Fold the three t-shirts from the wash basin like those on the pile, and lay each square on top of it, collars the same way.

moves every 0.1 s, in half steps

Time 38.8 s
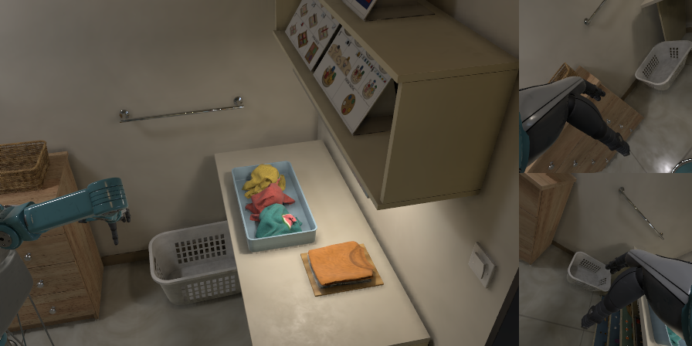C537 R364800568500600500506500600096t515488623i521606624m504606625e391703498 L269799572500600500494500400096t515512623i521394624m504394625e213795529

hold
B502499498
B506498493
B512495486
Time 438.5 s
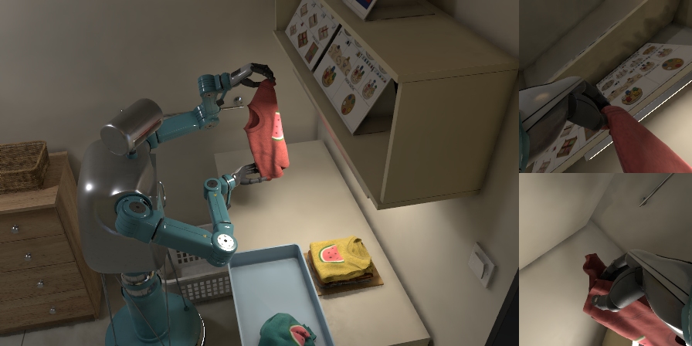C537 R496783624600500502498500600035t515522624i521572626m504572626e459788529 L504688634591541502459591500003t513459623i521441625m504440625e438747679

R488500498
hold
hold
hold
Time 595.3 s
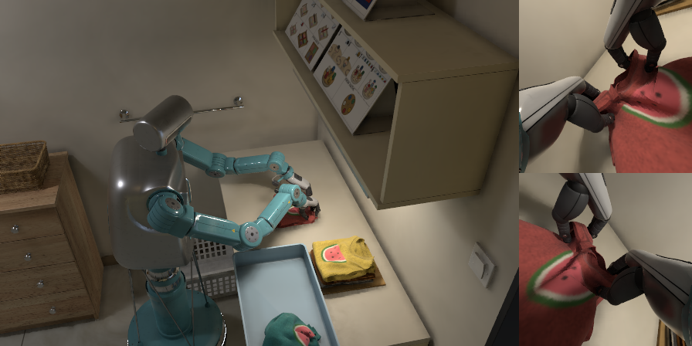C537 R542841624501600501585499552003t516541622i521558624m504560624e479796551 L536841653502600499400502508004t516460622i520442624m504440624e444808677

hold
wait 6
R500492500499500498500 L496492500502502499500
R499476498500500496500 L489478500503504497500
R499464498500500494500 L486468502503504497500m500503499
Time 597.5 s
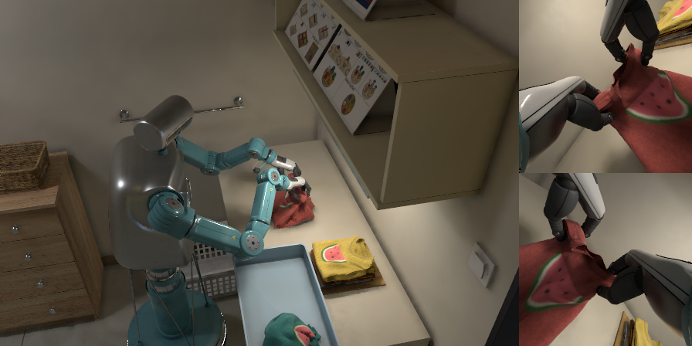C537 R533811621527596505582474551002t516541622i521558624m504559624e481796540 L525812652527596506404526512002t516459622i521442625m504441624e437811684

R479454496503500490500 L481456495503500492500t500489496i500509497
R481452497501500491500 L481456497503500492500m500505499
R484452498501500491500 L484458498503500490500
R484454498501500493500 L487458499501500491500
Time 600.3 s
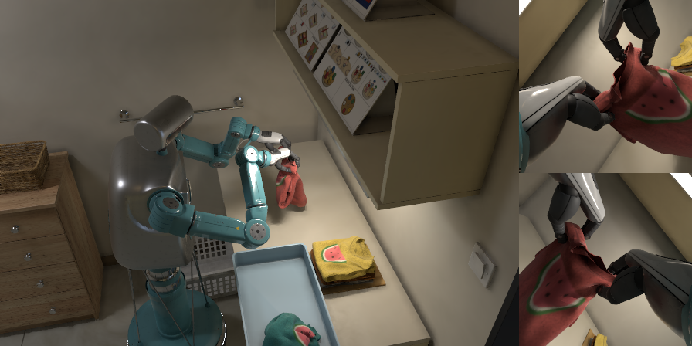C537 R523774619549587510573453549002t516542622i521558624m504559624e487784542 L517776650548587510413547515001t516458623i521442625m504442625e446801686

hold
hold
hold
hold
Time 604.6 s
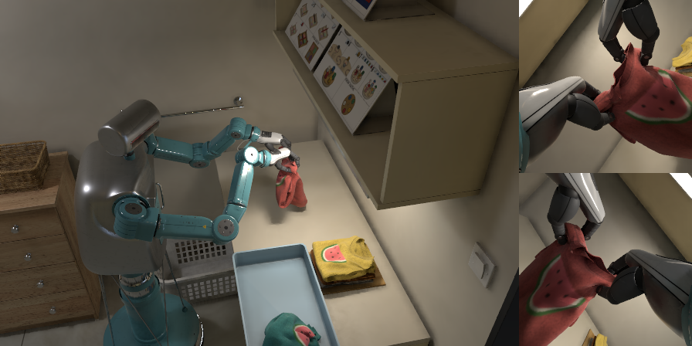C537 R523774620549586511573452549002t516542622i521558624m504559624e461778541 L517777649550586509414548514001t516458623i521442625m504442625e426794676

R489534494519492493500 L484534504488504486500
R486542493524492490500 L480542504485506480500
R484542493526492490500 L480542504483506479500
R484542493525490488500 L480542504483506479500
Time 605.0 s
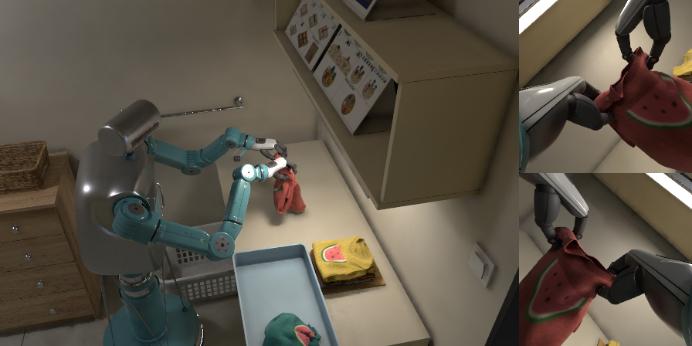C537 R521781619553581526567441545002t516542622i521558624m504559624e457790533 L514784650560580499420559511001t516458623i521442625m504442625e416805679

R484542493523490488500 L478542500485504480500
R482542492518494491500 L476542499490502485500
R480542493510498492500 L475542497496502489500
R478542494505500491500 L477542496498500490500
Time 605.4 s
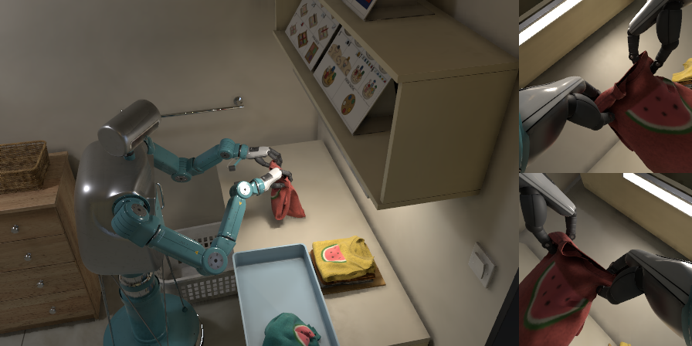C537 R517791618558572538560430539002t516542622i521558624m504559624e450801527 L509793649569572492429570508001t516458623i521442625m504442625e404815679

R476540494505500491500 L476542494498500490500
R474540493505500491500 L474540495499500492500
R474540495505500491500e466534486 L474536495501500491500
R473538496 L474534495500500494500
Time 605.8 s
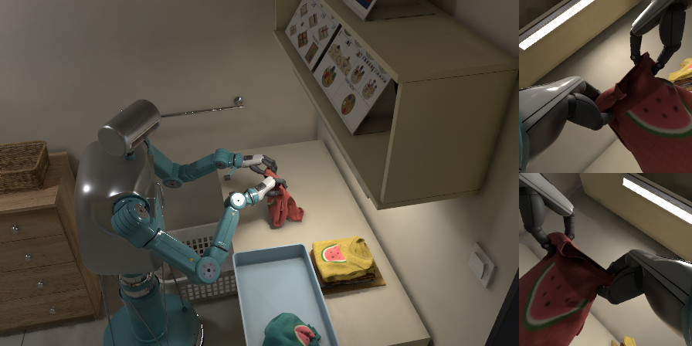C537 R511799617562567541556426537002t516542622i521558624m504559624e442809524 L504801648574567492433574508001t516458623i521442625m504442625e394821677

R470534495503500497500 L475532493499500496500
R470530495 L475528493499500496500
R470526495501500497500 L474526493
R469526493501500497500 L472526494501500497500
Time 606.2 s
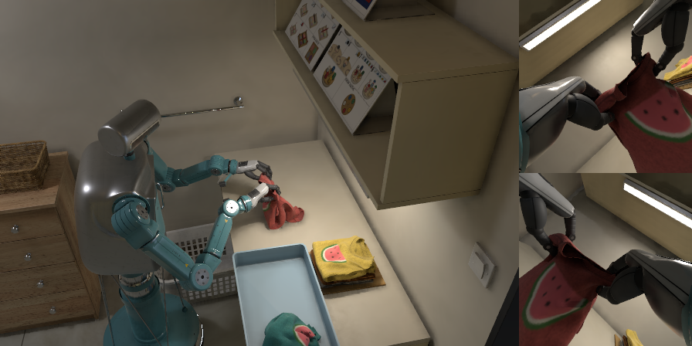C537 R505805616564565541554424536002t516542622i521558624m504559624e436815522 L499807647575565491435576507001t516458623i521442625m504442625e386824675

R469528493501500497500 L472526494501500497500
R467530494502500499500 L470526495499500498500
R465530495 L470526495
R465530493 L467526494
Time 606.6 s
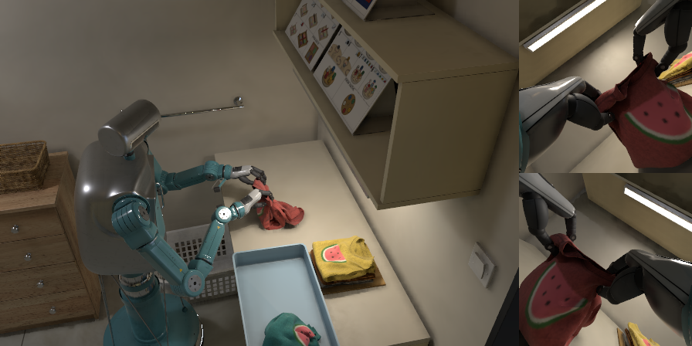C537 R498811614564564542554423535002t516542622i521558624m504559624e428820521 L492812646576565491436576507001t516458623i521442625m504442625e378827673

R465528493 L467528494
R465528493 L467526492
R465528495e468514489 L467526492
R465526495 L467526492
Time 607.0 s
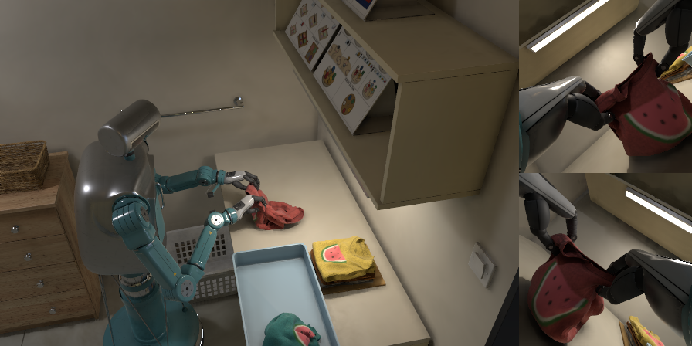C537 R491817613564564542554423535002t516542622i521558624m504559624e421823518 L485818644576565491436576507001t516458623i521442625m504442625e369828671

R465524495 L465526495
R467524494 L467526494
R467524494 L470524495
R467526494 L472524494
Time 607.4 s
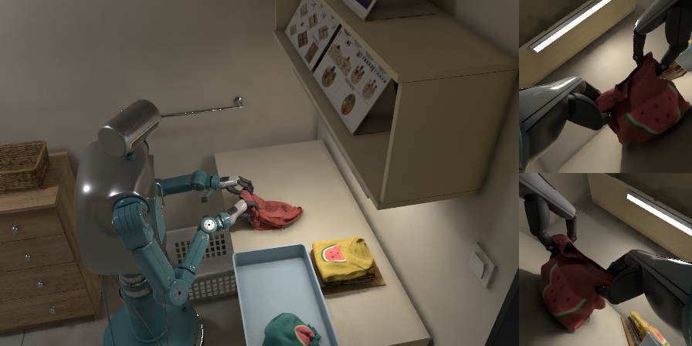C537 R484822611564564542554423535002t516542622i521558624m504559624e414826517 L479823643576564491436576507001t516458623i521442625m504442625e360829668

R467526494 L469524493
R465524495e468506489 L469524493
R465524495 L469522493
R467524494 L470522495
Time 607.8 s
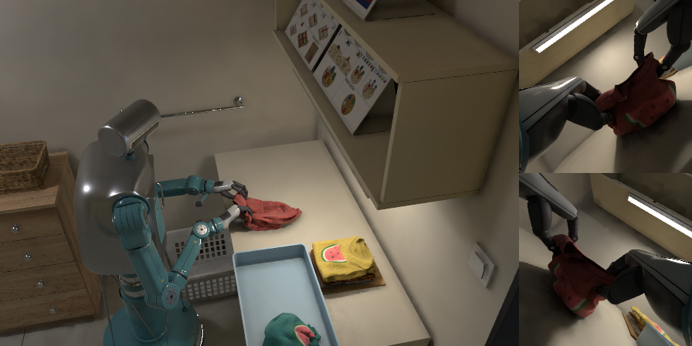C537 R476827610564564542554423535002t516542622i521558624m504559624e406827515 L472828642576565491436576507001t516458623i521442625m504442625e352828666

R470522495 L472522494
R480514497 L481514497
hold
hold
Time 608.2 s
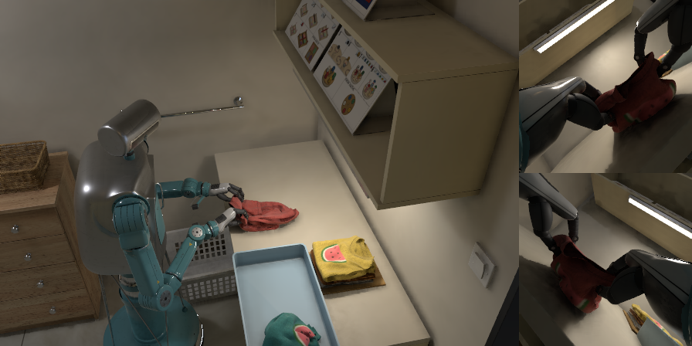C537 R473829610564564542554423535002t516542622i521558624m504559624e401828514 L469830641576564491436576507001t516458623i521442625m504442625e347828664

hold
hold
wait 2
R494506496501500497500 L493504499499500498500
R487514494 L484510498500500496500
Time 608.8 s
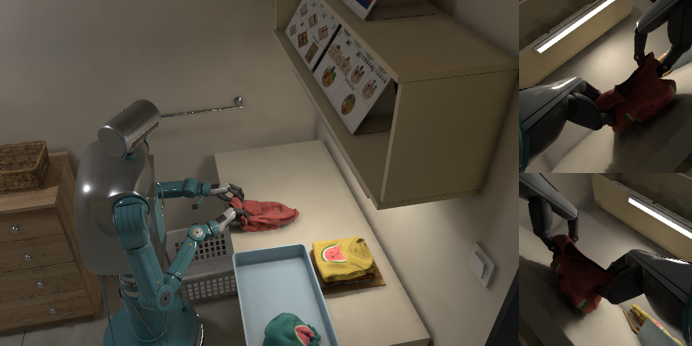C537 R473830609564564542554423535002t516542622i521558624m504559624e400828514 L469830641576564491436577507001t516458623i521442625m504442625e347828664

R481518497502500495500 L481516497500500494500
R481518497502500495500 L483516496
R483520494502500495500 L483516496499500496500
R483520494503500497500 L482516499500502494500
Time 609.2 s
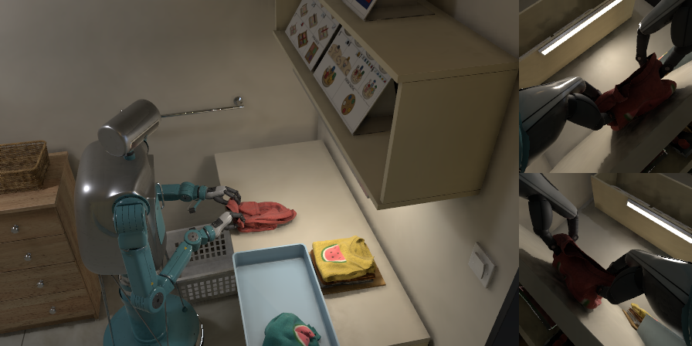C537 R469834608566561543551421534002t516542622i521558624m504559624e393829514 L465833640578562491439579507001t516458623i521442625m504442625e342827661

R481518495505500496500 L480516499500502494500
R481516497504500494500i499491497 L480516499500500494500
R479516496504500494500 L479516496500500494500
R479514496504500494500 L481514495500500494500
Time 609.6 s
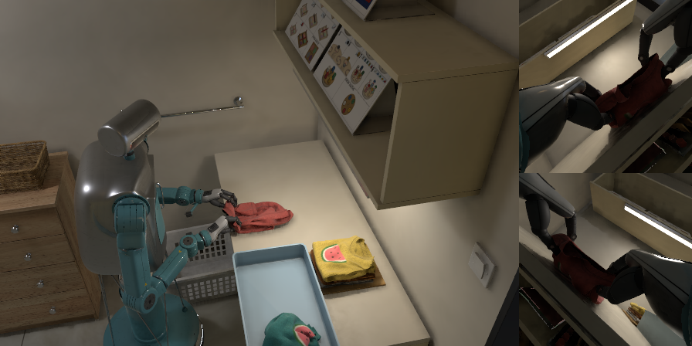C537 R465837608569557545548418531002t516542622i521559625m504559624e386829514 L461837640581558490443582507001t516458623i521442625m504442625e337825659

R486508497 L487508499
L496504500499500498500
hold
hold
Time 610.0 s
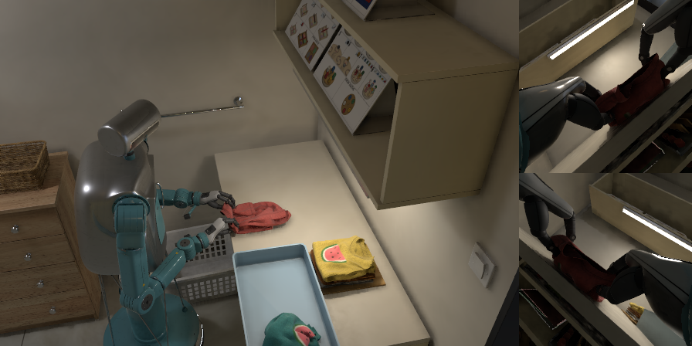C537 R463838607569556546547417531002t516542622i521558625m504559624e385829513 L459838640582556490444583507001t516458623i521442625m504442625e336825657

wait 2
R500498500
Rt500505498i500494498m500499500
R497498499t499492501i500504500m500506501
R494500496t499489502m500504501
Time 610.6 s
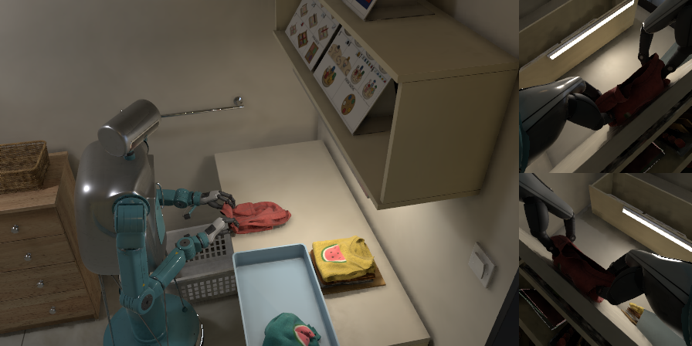C537 R463838607569556546547417531007t516539622i521560624m504562624e385829513 L459838640582556490444583507001t516458623i521442625m504442625e336825657

R491502493502502495500t499483502i500511501m500509501
R487504494505500491500t500491502i500505501m500502501
R487506494506500489500t500491501i500508501m500506501
R487504494508500488500t500494500i500505500m500506500
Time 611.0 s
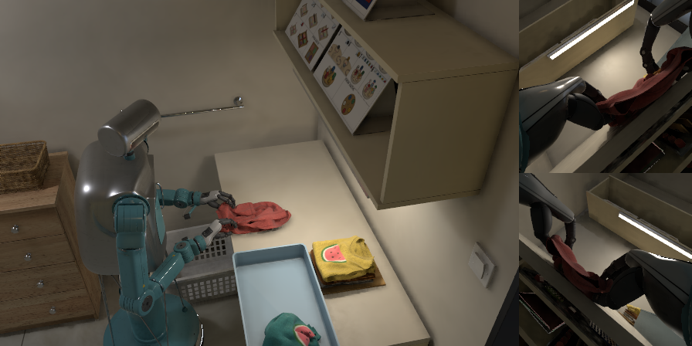C537 R461838606572551547542414528026t515526625i521567626m504567625e385828511 L459838640582556490444583507001t516458623i521442625m504442625e336825657

R491502495505500491500i500505500
Rt500496500
R500502500t500496500m500501500
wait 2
Rt500496501
Rt500495501
R498502501502500499500
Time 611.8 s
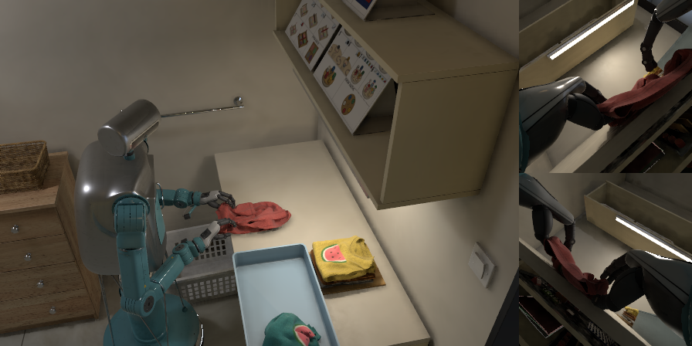C537 R460838605574547548539412526034t515523624i521572625m504573625e387828509 L459838640582556490444583507001t516458623i521442625m504442625e336825657

R494504500503500497500t500494501
R489504500504500494500t500494501i500501500
R487506499505500491500t500493501
R488502496505500491500t500499500m500501500
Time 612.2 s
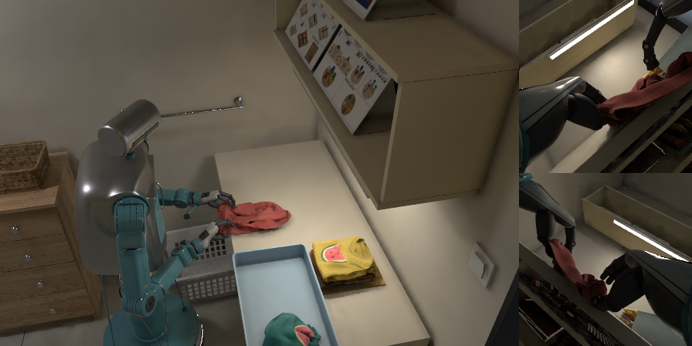C537 R458839605575544549537410524039t515518625i521573625m504573625e388828509 L459838640582556490444583507001t516458623i521442625m504442625e336825657

R488502496505500491500t500502499
R487502499505500491500
R487506501504500494500t500502500
R486506502504500494500t500501500
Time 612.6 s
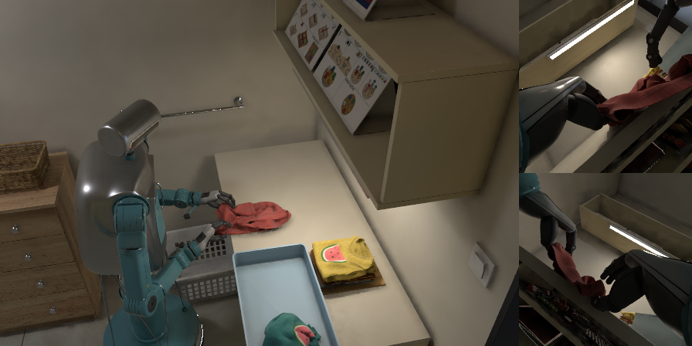C537 R455839605578537551531407520039t515520624i521573626m504574625e389828508 L459838640582556490444583507001t516458623i521442625m504442625e336825657

R485506500504500494500
R487506499504500494500
R489506500502500495500
R490504502502500495500
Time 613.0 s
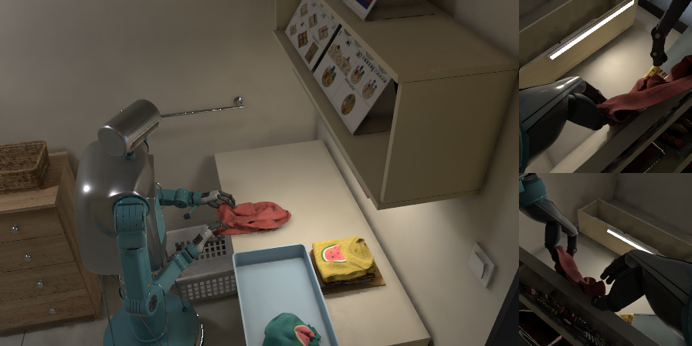C537 R453840605580532551527405518038t515520624i521573626m504574625e390828508 L459838640582556490444583507001t516458623i521442625m504442625e336825657

R492504501
hold
R500500500
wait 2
R499500503
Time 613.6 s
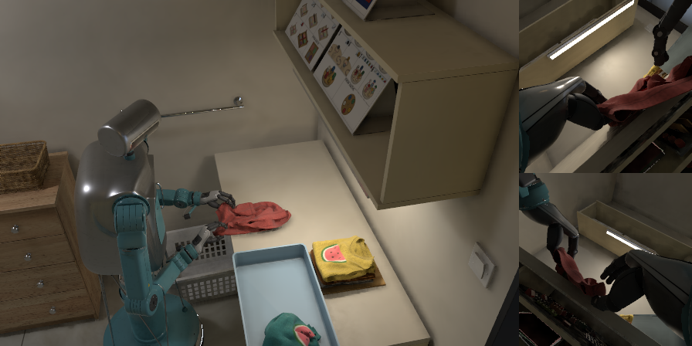C537 R452841605580531552525405517038t515520624i521573626m504574625e390828509 L459838640582556490444583507001t516458623i521442625m504442625e336825657

R496502506501500502500
R495502509
R493502509
R496500506500498500500
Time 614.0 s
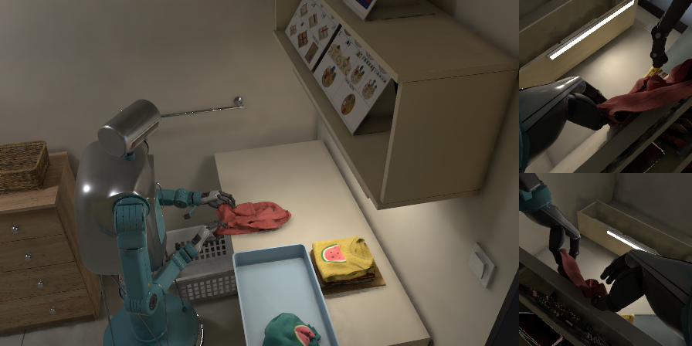C537 R451841607580531552526405517038t515520624i521573626m504574625e389828510 L459838640582556490444583507001t516458623i521442625m504442625e336825657

hold
R500500500
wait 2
Rt500504500i500496500m500496500
Ri500497500m500499500
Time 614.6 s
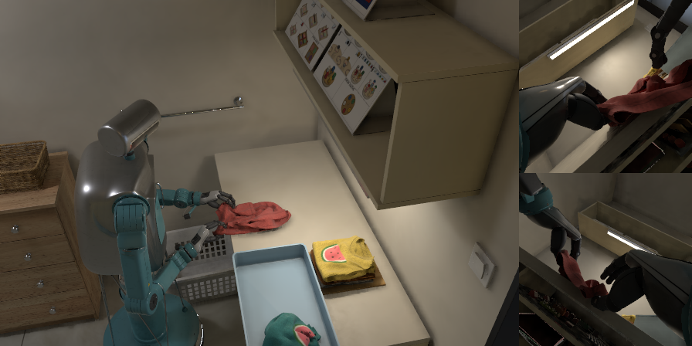C537 R450841607579531552526405517037t515521624i521573626m504573625e390828510 L459838640582556490444583507001t516458623i521442625m504442625e336825657

Rt500501500i500499500m500499500
Rt500502500i500498500m500499500
Rt500506499i500495499m500497499
Rt500503500i500496500m500496500
R500502500t500503500i500497500m500495500
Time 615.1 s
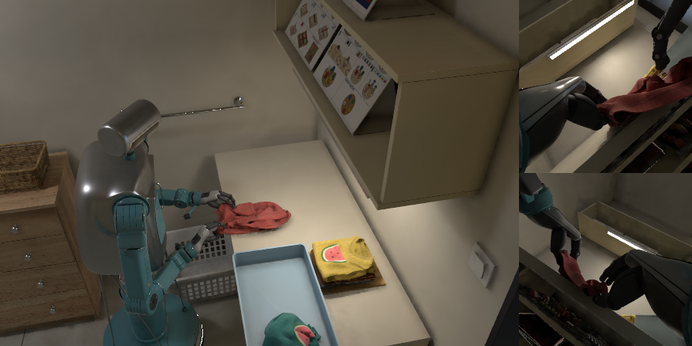C537 R450841607579531552526405517026t515527624i521567625m504569625e390828510 L459838640582556490444583507001t516458623i521442625m504442625e336825657

Rt500502500m500499500
Rt500499500m500499500
Rt500502500i500498500m500499500
Rt500506499i500495499m500497500
Rt500503500i500496500
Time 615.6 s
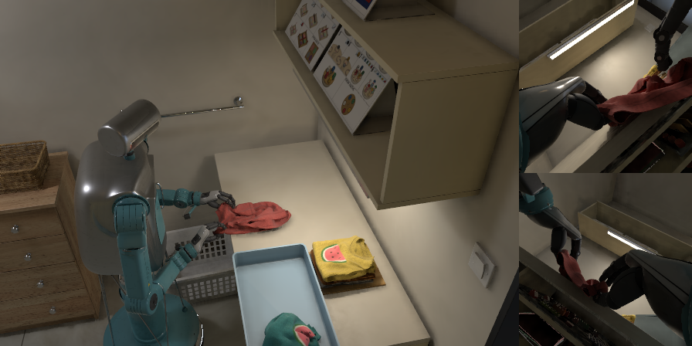C537 R450841607579531552526405517021t515529624i521564625m504566625e390828510 L459838640582556490444583507001t516458623i521442625m504442625e336825657

Rt500501500i500499500m501500500
Rt500505499i500497499m500498499
Rt501512497i500492498m500496499
Rt501515495i500490497m500494498
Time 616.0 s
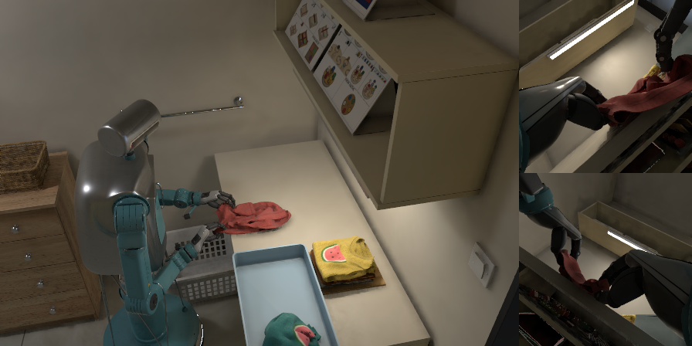C537 R450841607579531552526405517012t516535623i521559624m504564624e390828510 L459838640582556490444583507001t516458623i521442625m504442625e336825657

hold
R498502501t501508497i500495498m500496499
Rt501507498
hold
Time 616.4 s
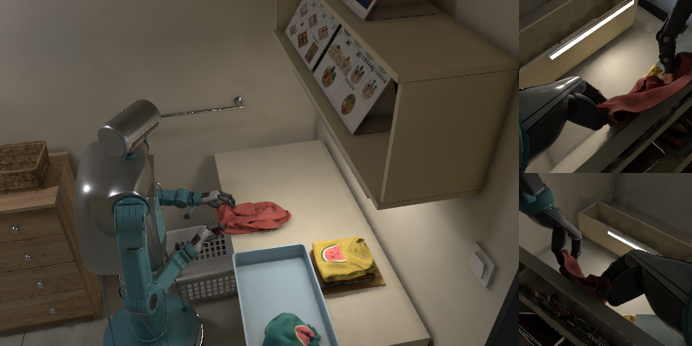C537 R450841607579531552526405517002t516541621i521556623m504559623e390828510 L459838640582556490444583507001t516458623i521442625m504442625e336825657

Ri499494498m500498500
Rt501508498i499493498
Rm500498500
Rm500497500
Rt501509497i500492497m500497499
Ri499491497
Rm500497499
Ri499491497
Rt501510496
Ri500491497
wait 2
R508486499498502505500t501511496i499490497 L499494503500500496500
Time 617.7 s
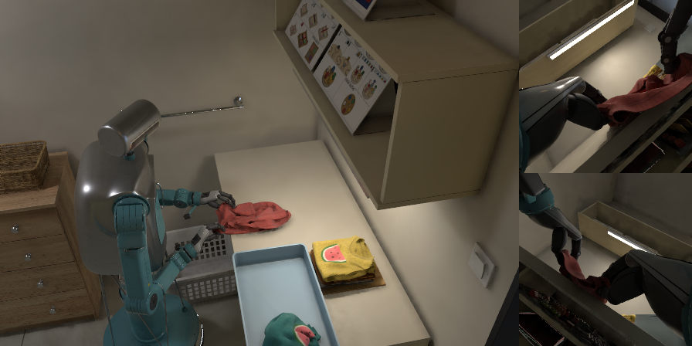C537 R450841607579531552526405517001t516541622i521556625m504556624e390828510 L459838640582556490444583507001t516458623i521442625m504442625e336825657

R520466501493502514500m501497499e473498496 L500484504498498490500
R527450502488500518500 L501476508499498487500
R529444501487500520500t501512496i500490496 L503472507498500486500
R530442501488500518500m500497499 L507466508499500492500
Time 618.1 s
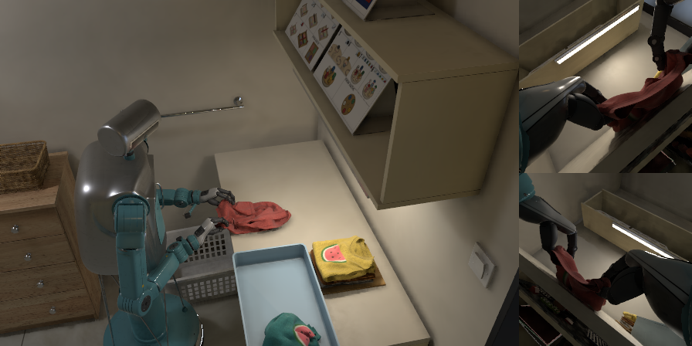C537 R454835607576542550535409523000t516540623i520555625m505556624e382828511 L459834641586550490450586506001t516458623i521442625m504442625e336825656

R533440502491500515500 L514460507500500504500
R536436503494500511500e493508535 L517452506501500513500
R536434505493500509500t501513495 L519450503502500514500
R535438507491500510500i499490496 L520448501502500514500
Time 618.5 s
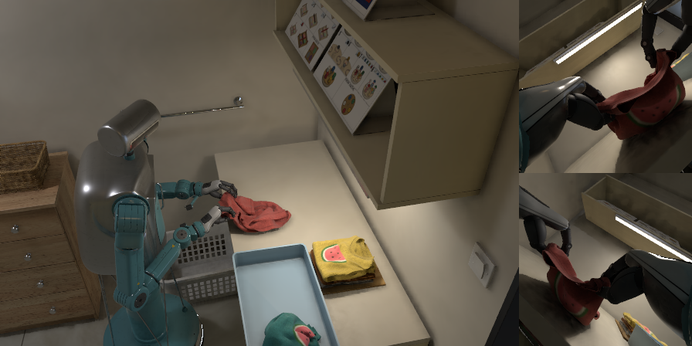C537 R462820608571553546545415528000t516540623i521555625m504555624e381829517 L463824642584554490446584506001t516458623i521442625m504442625e340826662

R535440507492500512500 L520448501502500514500
R535440507493500514500 L520448501501500513500
R535442507490498513500 L522448502501500513500
R535442507492498512500 L526448505503500512500
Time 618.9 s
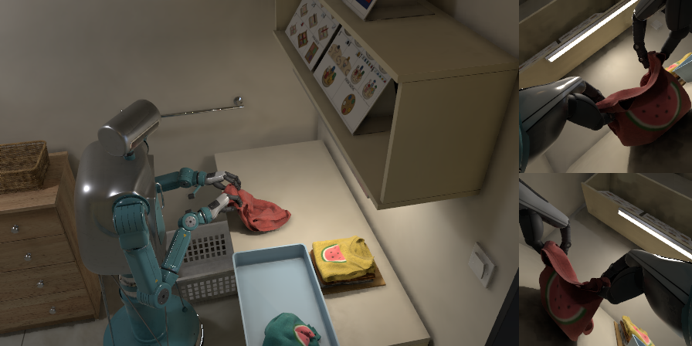C537 R469809609566561543552421533000t516540623i521555625m504555624e401829519 L466815642579561491439579507001t516458623i521442625m504442625e350827668

R535440507495500509500e585484528 L528448506502500510500
R535440507496500506500 L527446504501500508500
R536442505496500506500 L527444504501500508500
R535444505495500509500e578470529 L529444503501500508500e586492526
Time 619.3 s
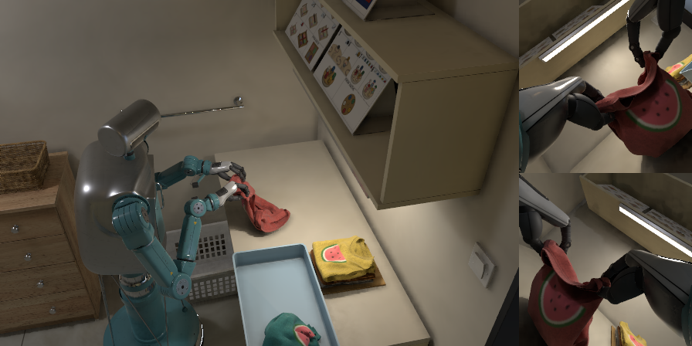C537 R477796610562567541556426537000t516540623i521555625m504555624e417826525 L473802643573568492433574508001t516458623i521442625m504442625e365828673

R535446507495500509500e588458521 L531446507501500508500
R535444507496500506500 L531446507501500508500
R535442505496500506500e580448515 L530446505501500508500
R535442505496500506500e581440513 L527444504501500508500
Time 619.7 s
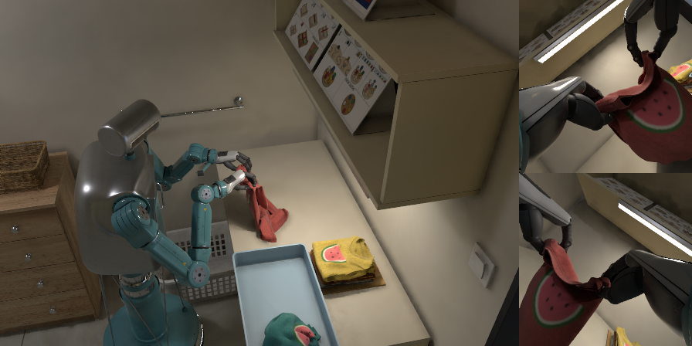C537 R484784612558572538560430539000t516540623i521555625m504555624e434816530 L479791645569572492429569508001t516458623i521442625m504442625e383824677

R537442507496500506500e580430506 L528444506500500506500
R537442507497500508500e568430509 L530444505500500506500
R536442505497500508500e558432511 L532444504501500508500
R535444505498500505500e552432505 L532444504500500506500
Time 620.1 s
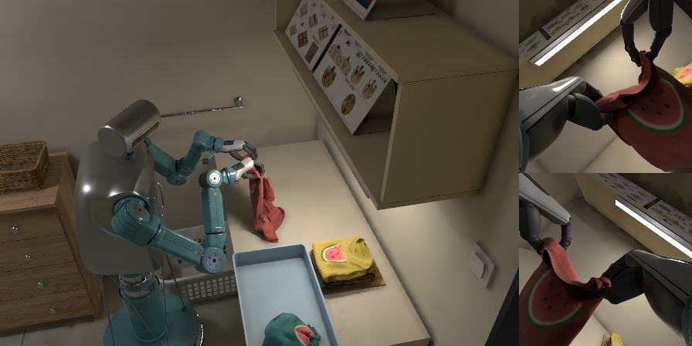C537 R491773613554576536564435541000t516540623i521555625m504555624e449802532 L485780646565576493425565509001t516458623i521442625m504442625e400817679

R533446508 L533448506
R533448506 L532450509
R533450506 L532450509
R535450505e527448502 L533450506
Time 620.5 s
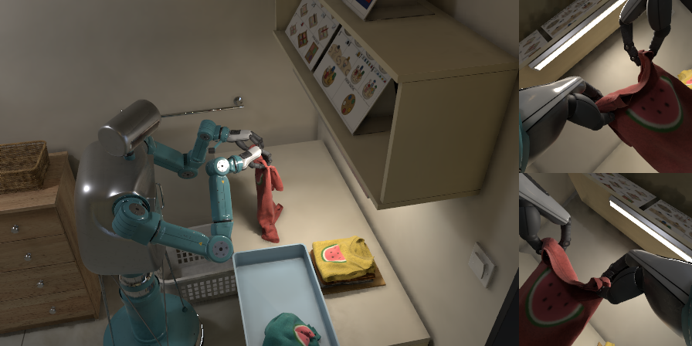C537 R498762614554577536564436542000t516540623i521555625m504555624e456792534 L492769647564577493424564509001t516458623i521442625m504442625e412808679

R536450505e529436491 L535450505
R536450503 L535450505
R534450504 L535450507
R535452505e517450506 L536452505
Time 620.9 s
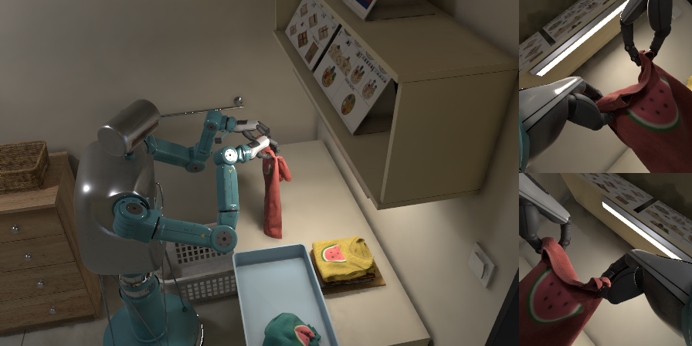C537 R506751615554577536564436541000t516540623i521555625m504555624e461780534 L499759648564577493424564509001t516458623i521442625m504442625e421799678

R535450507e520438496 L536452505
R536452505 L534452504
R536454505 L535454505
R540460508502500495500 L538460508500500494500
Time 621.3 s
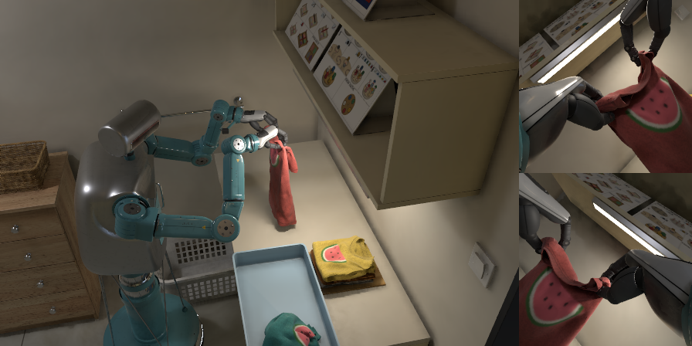C537 R514742617554577536564436542000t516540623i521555625m504555624e464769535 L507749649564577493424564509001t516458623i521442625m504442625e428790677

R546466507507500486500e502482499 L545468510498500484500
R550472506511500480500e501486487 L550474512497500477500
R552476507515500479500 L552478511498500475500e497496510
R553478509515500479500 L552478511498500475500e498494516
